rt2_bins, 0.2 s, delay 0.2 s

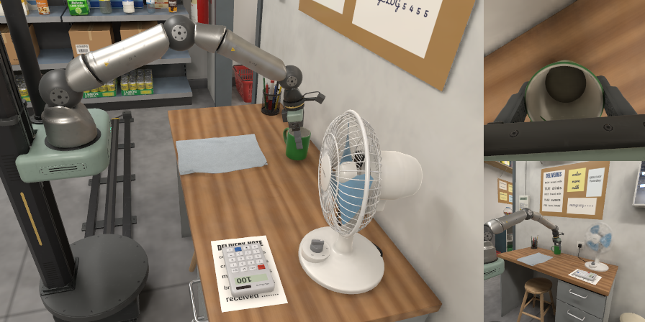R 774 -97 80, 23 -11 -97, -41 -91 0, 79. Base. Camera 279 -1102 709, 23 80 -55, 97 -25 4

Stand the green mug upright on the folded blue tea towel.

0 96 138 132 128 127 106 96 128 128 128
